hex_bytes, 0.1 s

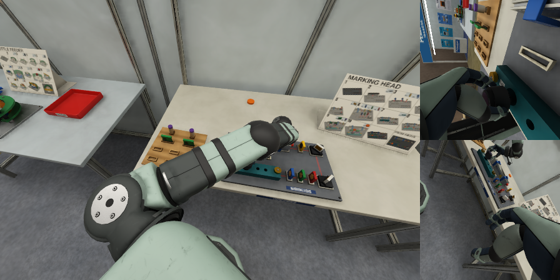R 541 473 -182, 0 100 0, -26 0 97, 51, tips 12 8 104, 20 71 105, 5 71 105, -8 34 56. L 158 573 338, -10 86 -51, 98 1 -18, 40, tips 11 -10 104, 20 -61 105, 5 -64 106, -8 -36 46. Base. Head 40 52. Camera 655, 0 78 62, 100 0 0

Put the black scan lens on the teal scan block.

8008008008008008005DC80080080080080080080080080080080080081180D82F800800800B058147FE7FF800800800800800800800800800800800800800800
